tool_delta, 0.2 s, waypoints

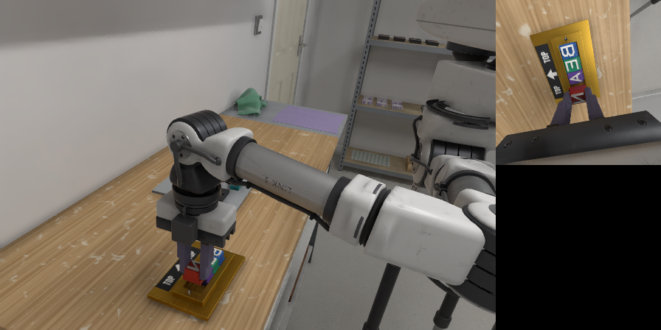R -51 403 453, 1 100 0, 93 0 -36, 25. Camera 463, 4 43 90, 100 -9 0

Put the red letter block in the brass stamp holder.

R500501507500500500494
